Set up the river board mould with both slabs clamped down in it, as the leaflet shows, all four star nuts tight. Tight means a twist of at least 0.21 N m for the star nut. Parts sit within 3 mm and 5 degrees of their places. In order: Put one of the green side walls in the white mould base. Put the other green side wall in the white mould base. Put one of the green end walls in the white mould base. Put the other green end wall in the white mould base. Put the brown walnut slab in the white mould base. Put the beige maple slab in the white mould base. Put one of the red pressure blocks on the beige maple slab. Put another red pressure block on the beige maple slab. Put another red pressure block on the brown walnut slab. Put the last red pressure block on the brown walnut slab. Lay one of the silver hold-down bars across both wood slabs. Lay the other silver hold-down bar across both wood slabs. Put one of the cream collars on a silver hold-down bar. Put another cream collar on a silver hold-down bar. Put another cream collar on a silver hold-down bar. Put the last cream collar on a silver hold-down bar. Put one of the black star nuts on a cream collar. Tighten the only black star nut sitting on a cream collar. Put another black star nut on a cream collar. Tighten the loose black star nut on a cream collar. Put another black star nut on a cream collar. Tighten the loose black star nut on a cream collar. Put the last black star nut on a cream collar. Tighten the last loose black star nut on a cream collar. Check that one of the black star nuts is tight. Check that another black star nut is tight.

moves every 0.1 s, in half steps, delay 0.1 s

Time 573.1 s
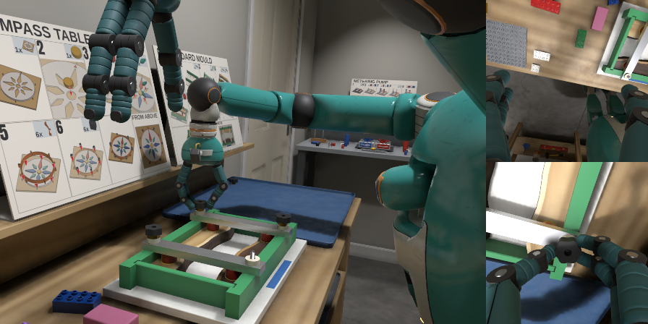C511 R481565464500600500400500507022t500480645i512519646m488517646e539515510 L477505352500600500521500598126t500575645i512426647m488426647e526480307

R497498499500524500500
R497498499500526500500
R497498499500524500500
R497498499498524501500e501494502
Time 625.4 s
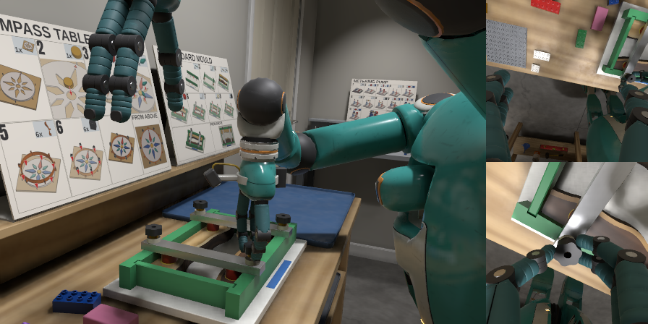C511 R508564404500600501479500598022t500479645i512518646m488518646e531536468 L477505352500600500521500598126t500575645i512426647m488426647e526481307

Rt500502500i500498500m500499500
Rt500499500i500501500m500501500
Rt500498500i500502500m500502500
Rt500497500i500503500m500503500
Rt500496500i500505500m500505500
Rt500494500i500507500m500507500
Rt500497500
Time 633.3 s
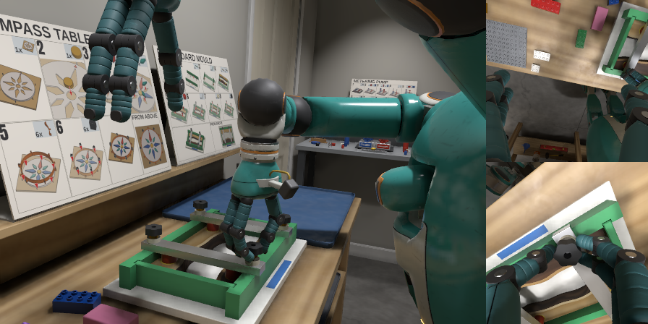C511 R508565404500600500417500444023t500479645i512518646m488519646e528516475 L477505352500600500521500598126t500575645i512426647m488426647e526481307

R499498498500608500500
R499498498500608500500
R499500498500606500500
R499500498500606500500
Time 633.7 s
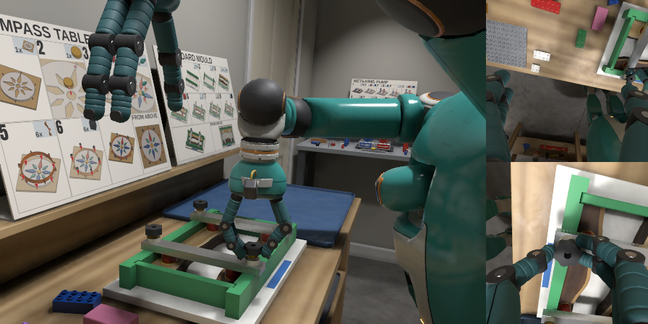C511 R508565404500600500403500523023t500479645i512518647m488519646e528517475 L477505352500600500521500598126t500575645i512426647m488426647e526481307

R499498498500608500500e499500498
R499500498500604500500
R499500498501586502500
R499498498500564500500
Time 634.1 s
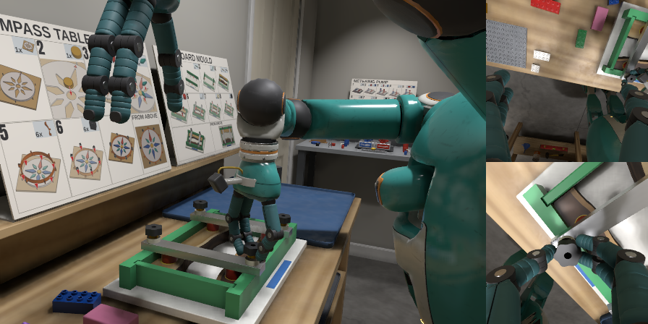C511 R508565404500600500449500586023t500479645i512518646m488519646e528518475 L477505352500600500521500598126t500575645i512426647m488426647e526481307

R499500498500536500500
hold
hold
hold
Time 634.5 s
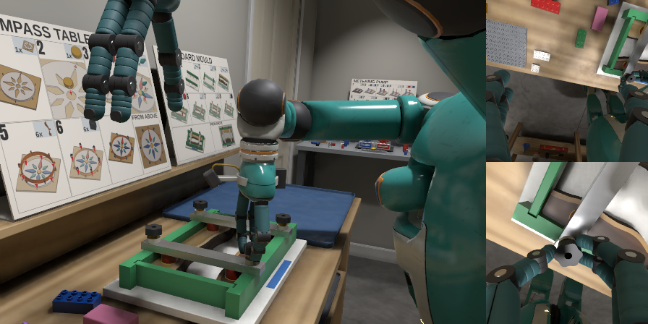C511 R507565404500600501478499598023t500479645i512518647m488519646e528519474 L477505352500600500521500598126t500575645i512426647m488426647e526481307

Rt500506499i500496499m500496499
Rt500499500i500499500m500499500
Rt500498500i500501500m500501500
R502500499t500497500i500503500m500503500
Rt500496500i500504500m500504500
R500500500t500495500i500508500m500506500
Rm500505500
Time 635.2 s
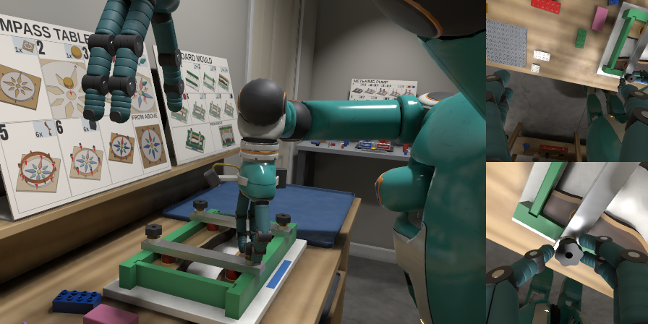C511 R508565403500600500477499597030t500476645i512522647m488523647e528518474 L477505352500600500521500598126t500575645i512426647m488426647e526481307

Rt500497500i500504500
hold
hold
R500500500500486500500
R501500502500462500500
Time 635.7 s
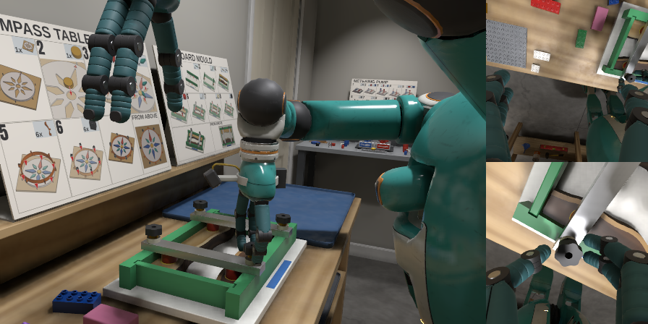C511 R508565404500600501477499597039t500472645i512528647m488527647e528518474 L477505352500600500521500598126t500575645i512426647m488426647e526481307

R501500502500436500500
R500500500500414500500
R500500500500400500500e499490503
R501500502500396500500
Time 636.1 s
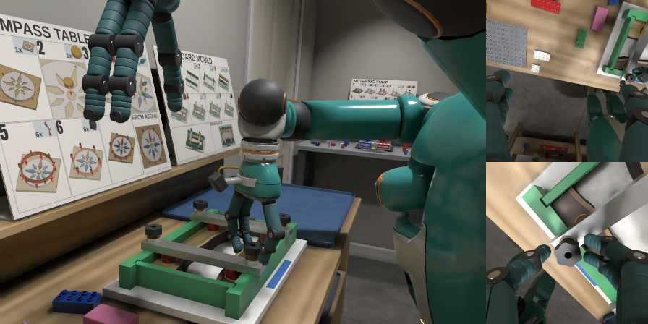C511 R508565404500600500436499577039t500472645i512528647m488527647e528518475 L477505352500600500521500598126t500575645i512426647m488426647e526481307

R499498503500394500500
R500498500500394500500
R500500500500394500500
R498500501502394499500
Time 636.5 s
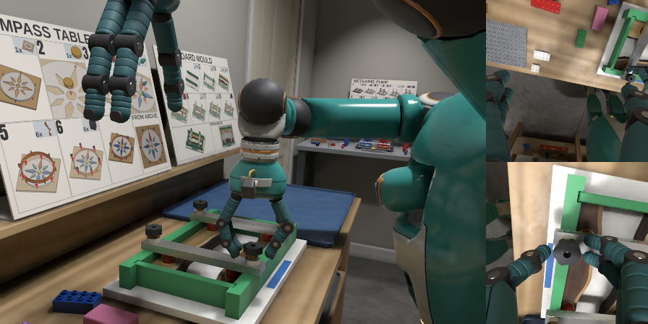C511 R508564404499600500400499507039t500472645i512528647m488527647e528517475 L477505352500600500521500598126t500575645i512426647m488426647e526481307

R498500501502394499500e500490500
R500500500500394500500
R500500500500394500500
R500500500500394500500
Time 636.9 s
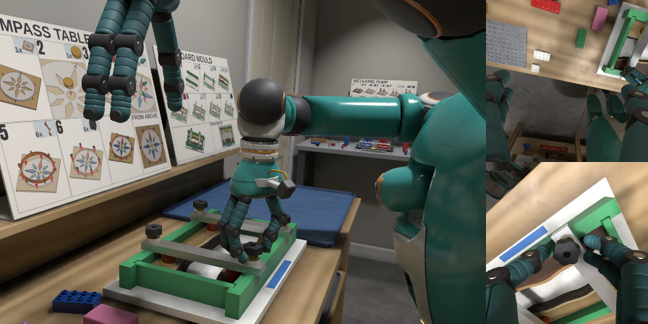C511 R508564404499600500426500433039t500472645i512528647m488527647e528515475 L477505352500600500521500598126t500575645i512426647m488426647e526481307

R500500500500394500500
R497500499500394500500
R497500499502394499500
R499500498502394499500e499490498
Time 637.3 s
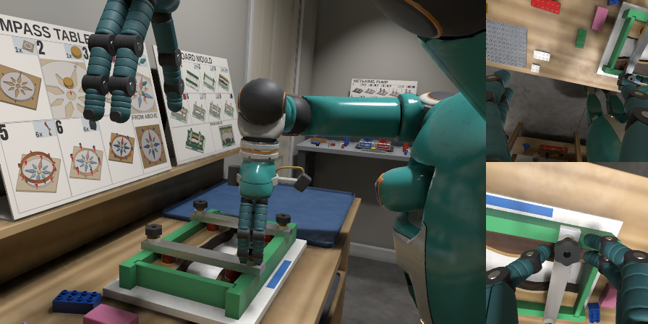C511 R507565404499600500498500400039t500472645i512528647m488527647e528516476 L477505352500600500521500598126t500575645i512426647m488426647e526481307

R499500498500394500500
R500500500500394500500
R500500500500396500500
R500500500500394500500
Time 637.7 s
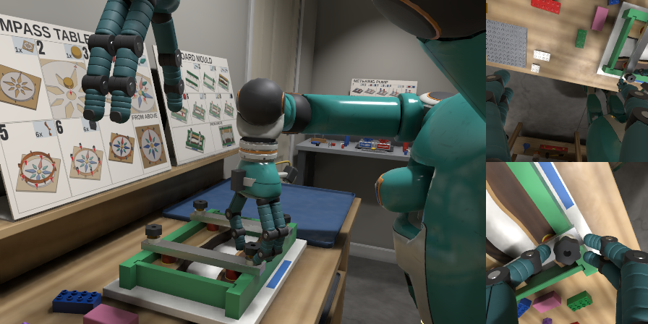C511 R507565404500600500571500429039t500472645i512528647m488527647e528514475 L477505352500600500521500598126t500575645i512426647m488426647e526481307

R500500500500394500500
R500500500502394499500e502492499
R500500500502394499500
R502500499500394500500
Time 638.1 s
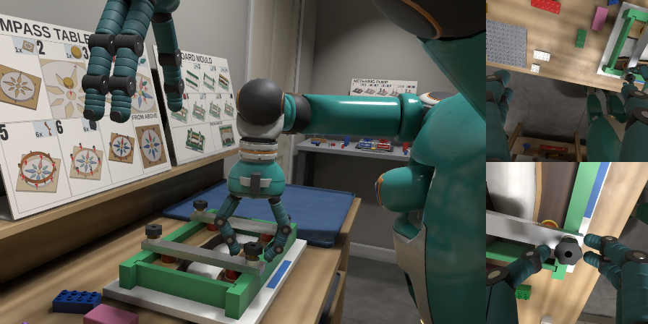C511 R507565404500600500600500502039t500472645i512528647m488527647e528514475 L477505352500600500521500598126t500575645i512426647m488426647e526481307

R502502499500406500500
R499498498500424500500
R499498498500450500500
R500500500500478500500
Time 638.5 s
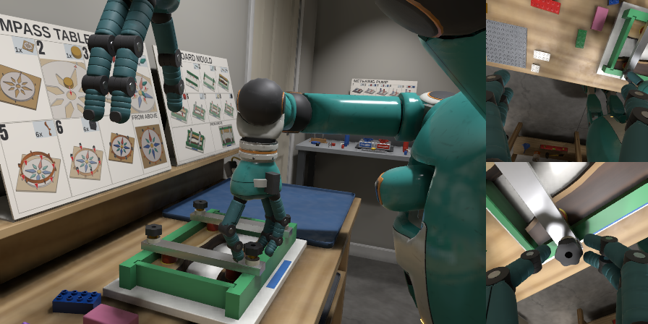C511 R507565404500600500575500567039t500472645i512528647m488527647e528514475 L477505352500600500521500598126t500575645i512426647m488426647e526481307

hold
hold
Rt500504500i500495499m500496500
Ri500494499m500495500
Rt500504500i500494500m500495500
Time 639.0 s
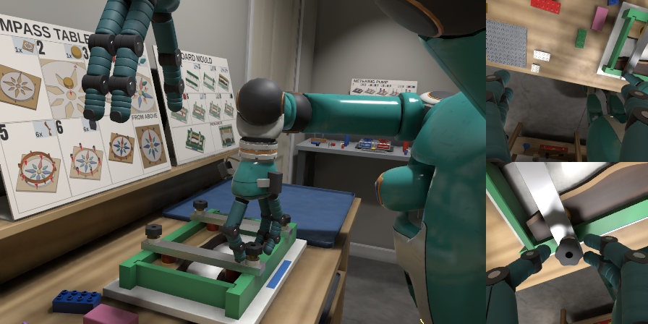C511 R507565404500600500568500574038t500472645i512527647m488527647e528514475 L477505352500600500521500598126t500575645i512426647m488426647e526481307

Rt500504500i500495500m500495500
Rt500504500i500496500m500495500
Rt500504500i500495500m500495500
Rt500504500i500500499m500500499
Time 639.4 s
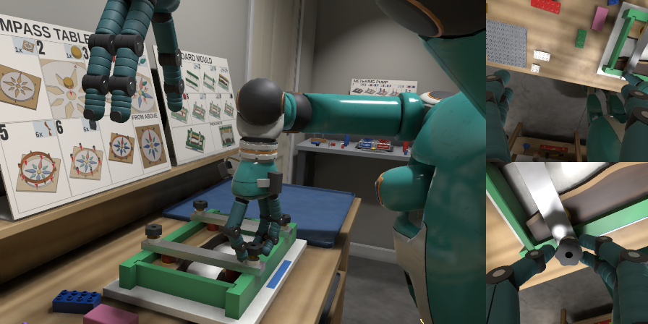C511 R507565404500600500568500573027t500478645i512521647m488522647e528514475 L477505352500600500521500598126t500575645i512426647m488426647e526481307

Rt500502499i500498499m500498499
Rt500506498i500494498m500494498
Rt500510496i500490497m500490497
Rt500510496i500490497m500489497
Rt500510496
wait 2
R500498500500526500500
R500498500500554500500
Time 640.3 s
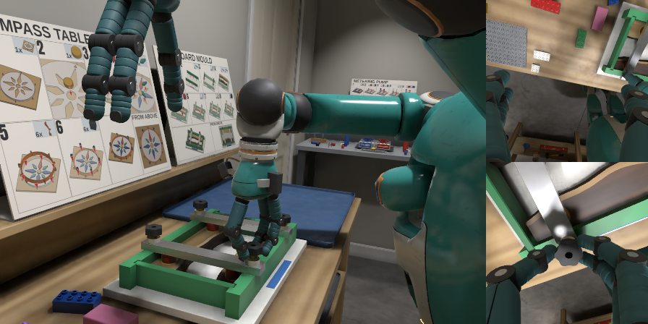C511 R507565404500600500570500572023t500480645i512520646m488520646e528514475 L477505352500600500521500598126t500575645i512426647m488426647e526481307

R500498500500578500500e500494500
R500498500500596500500
R500498500498606501500
R500498500498608501500
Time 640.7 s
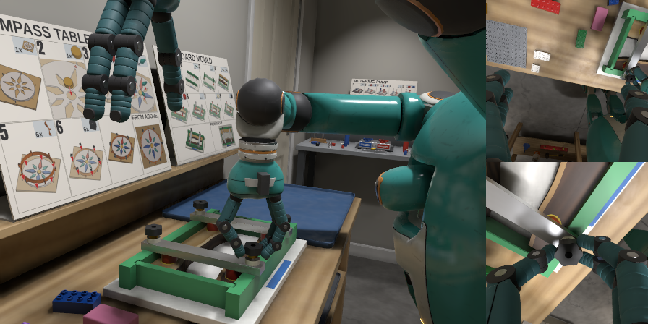C511 R507565404500600500599500516023t500480645i512520646m488520646e528514475 L477505352500600500521500598126t500575645i512426647m488426647e526481307

R500498500500606500500
R499498498500608500500e499496498
R499498498500608500500
R499498498500606500500
